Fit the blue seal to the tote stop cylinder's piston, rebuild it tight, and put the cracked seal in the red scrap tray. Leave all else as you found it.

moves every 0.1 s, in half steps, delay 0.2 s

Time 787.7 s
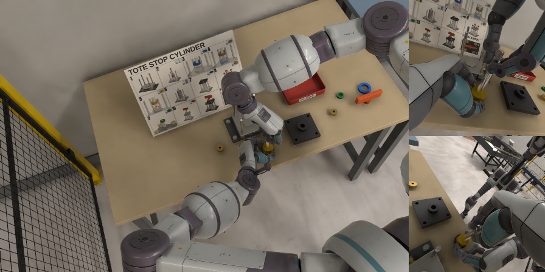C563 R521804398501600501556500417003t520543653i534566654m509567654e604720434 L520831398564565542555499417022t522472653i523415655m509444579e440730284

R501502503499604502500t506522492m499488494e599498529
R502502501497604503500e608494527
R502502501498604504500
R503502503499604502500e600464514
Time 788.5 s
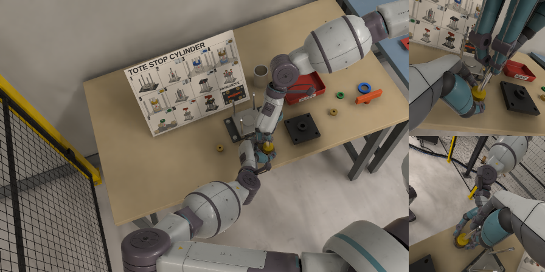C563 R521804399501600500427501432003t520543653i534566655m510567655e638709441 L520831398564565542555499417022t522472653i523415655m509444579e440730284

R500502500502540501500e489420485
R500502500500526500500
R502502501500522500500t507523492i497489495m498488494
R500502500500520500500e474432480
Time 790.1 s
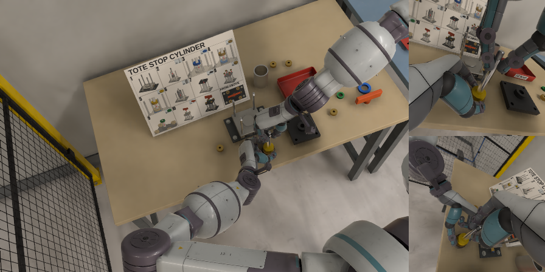C563 R521804398501600499402501522002t520543653i534566654m508566654e640699440 L520831398563565542555499417022t522473653i523416655m509444579e440730284

R498502499503602499500e419544496
R498502499503604499500e400532490
R498502499503604499500e392532482
R498502499502604496500e394536479
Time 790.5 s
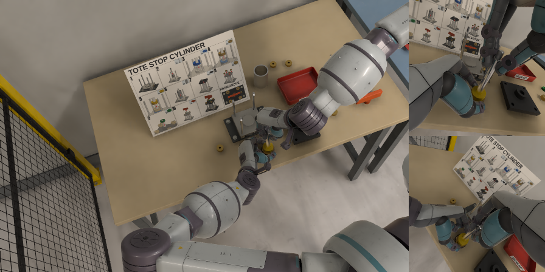C563 R521804399499600499441501581002t519543652i534566655m509566654e626709440 L520831398563565542556499417022t522472653i523415655m509444579e440730284

R500502500502604496500
R501502498502604496500t506522492e400514468
R500502500500604496500e404486461
R500502500500592496500 L503500499
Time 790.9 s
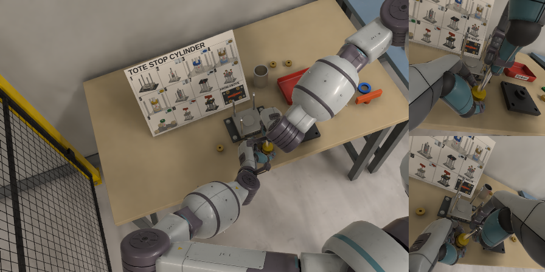C563 R521804399498600499523501597001t517544652i534565654m509568655e606715435 L520831398563565542556499417022t522472653i523415655m509444579e440730284

R499502497500554496500t509522493i497491496
hold
hold
Rt510521493m498486493
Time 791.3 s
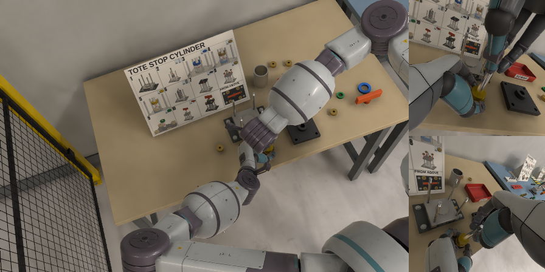C563 R521804399499600500554500584001t517544652i534565654m509568655e597716431 L520831398563565542556499417022t521472653i523415655m509444579e440729284

Rt507514496i498494498m499491496
R500500500t501503499i499498499m500498499
Rt500499500i500501500m501501500
R502500501
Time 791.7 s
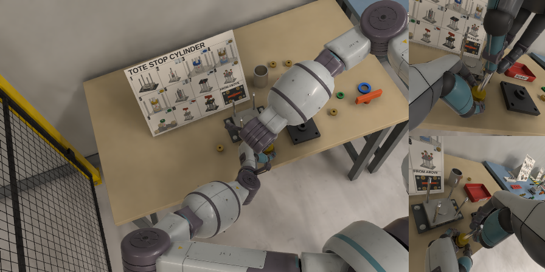C563 R521804399500600500554500584003t517543652i535566654m509568655e597716431 L520831398564565542555499417022t521472653i523415655m509444579e440730284

Rt500499500i500501500m500501500e500492500
Rm500502500
R500500500500488500500t501497499i500503499m500505500
R499500502500450500500t503493500i500511500m500512500
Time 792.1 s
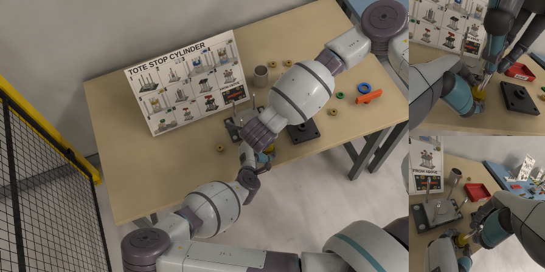C563 R521804398500600500553500585007t516541652i535568655m509570655e597716431 L520831398564565542556499417022t521472653i523415655m509444579e440730284

R499498502500414500500t504490501i500517500m500515500e547456518
R502498501500398500500t503493501i499511500m500509499e563446520
R503498499499396502500t502498501i499504500m500502500
R503498499499396502500t501501500i499499500e594460525
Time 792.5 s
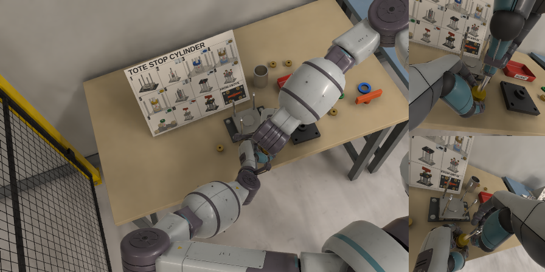C563 R521804399501600500494500600030t520533653i534583654m509583654e605708434 L520831398564565542555499417022t521472653i523415655m509444579e440730284

R503500499499396502500t501502500e603466524
R502498501498396504500m500499500e607470519
R502500501497396503500
R502498501497396503500e590464508
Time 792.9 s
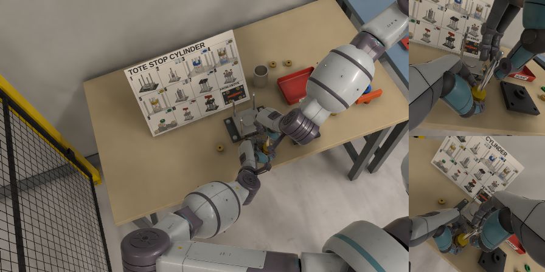C563 R521804398501600501426500567027t521534653i534581654m509582655e624700438 L520831398564565542555499417022t521472653i523415655m509444579e440730284

R502500501497402503500
R500498500497416501500
R499498502496428500500e485414474
R499498502496438500500e443386454
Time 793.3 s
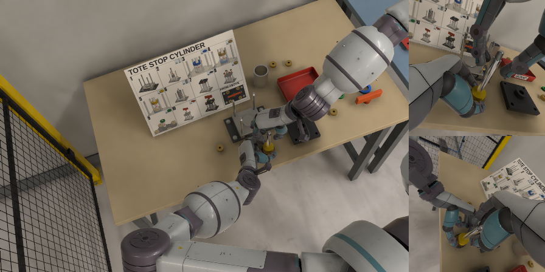C563 R521804398501600501401501513026t521534653i534581654m509582655e636691438 L520831398563565542556499417022t521472653i523416655m509444579e440730284

R497498501497456501500
R497498503497476501500e444428459
R496500505499486502500e490488493
R498500504500486500500e523530518
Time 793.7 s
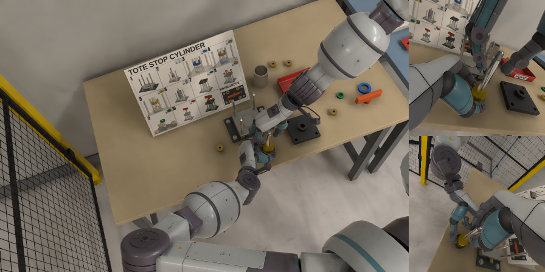C563 R521804398500600500403500478026t521534653i534581654m509581655e625672429 L520831398564565542555499417022t521472653i523415655m509444579e440730284

R506502502498484499500e550568536
R504500502498484499500
R502500501500484500500
R496498498500484500500
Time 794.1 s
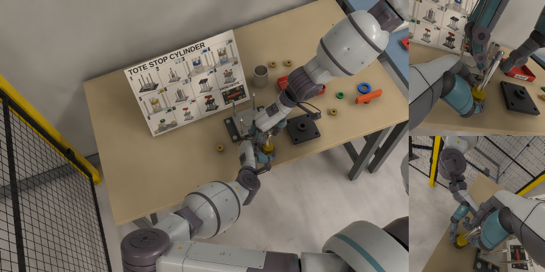C563 R521804399501600500405500468026t521534653i534581654m509581655e632682435 L520831398563565542556499417022t521472653i523416655m509444579e440730284

R499502497500484500500
R500502500500484500500
R501500503500486500500
R499500502498486499500
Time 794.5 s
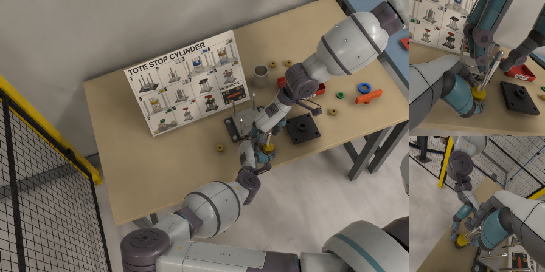C563 R521804398501600501410501457026t521534653i534581654m509581655e637692438 L520831398564565542555499417022t521472653i523416655m509444579e440730284

R498500499497484501500
R500500500500470500500
R502500501500452500500
R500502500498440499500e490580509
